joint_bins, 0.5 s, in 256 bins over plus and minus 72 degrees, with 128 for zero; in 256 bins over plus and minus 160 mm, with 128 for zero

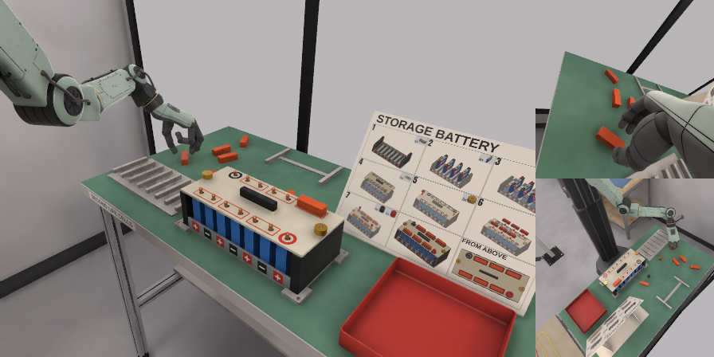R joints -40 26 62 -36 -78 77, 621 301 912, 0 0 -100, 84 -54 0, 36, tips 19 29 149, 31 84 150, 9 84 150, -13 49 79. Torso joints 821. Base. Camera 70 -658 1414, 61 62 -49, 72 -69 2

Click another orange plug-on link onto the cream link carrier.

127 133 115 126 133 136 76 128 128 128 128 128 128 128 127 128 128 128 128 128 128 128 128
